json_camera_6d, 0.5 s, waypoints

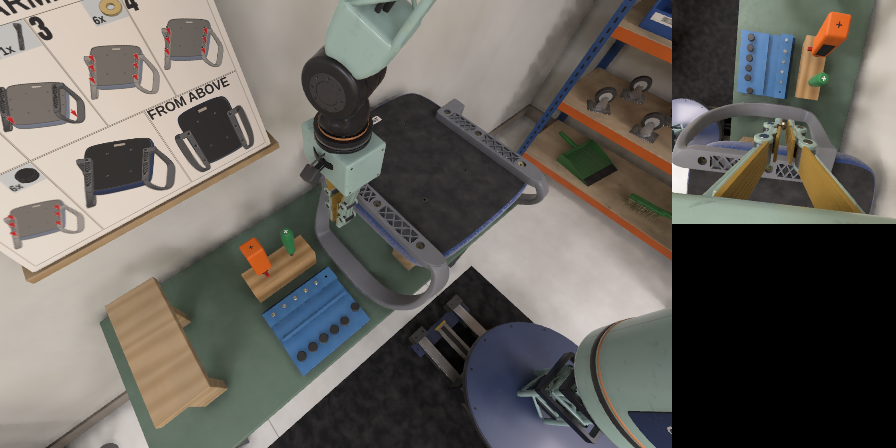R 9 -21 690, -1 50 86, -62 -68 39, 9. Base. Camera 841, -1 -50 -87
{"arm": {"position": [0.009, -0.021, 0.690], "rotation": [-0.782, 0.535, -0.318, -0.623, -0.677, 0.392], "gripper": 0.009}, "base": [0.000, 0.000, 0.000]}

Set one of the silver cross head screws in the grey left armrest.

{"arm": {"position": [0.029, -0.130, 0.701], "rotation": [-0.780, 0.543, -0.312, -0.626, -0.674, 0.392], "gripper": 0.000}, "base": [0.000, -0.001, 0.000]}
